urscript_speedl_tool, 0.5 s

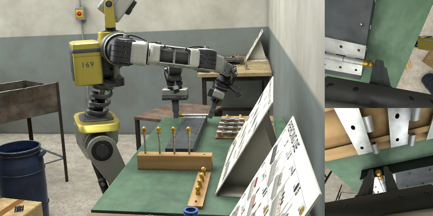R 189 467 1917, -37 93 8, -19 0 -98, 24. L 37 470 1946, 0 100 0, -98 0 19, 0. Base. Camera 511, -1 22 98, 100 5 0

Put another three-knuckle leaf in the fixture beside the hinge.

speedl(in_tool([-0.027, 0.006, -0.097, 0.00, 0.00, 0.00]), a=5) # right
rq_move(199) # right
speedl(in_tool([0.000, 0.008, -0.043, 0.00, 0.00, 0.00]), a=5) # left
rq_move(255) # left
set_base([0.000, 0.000, 0.000])
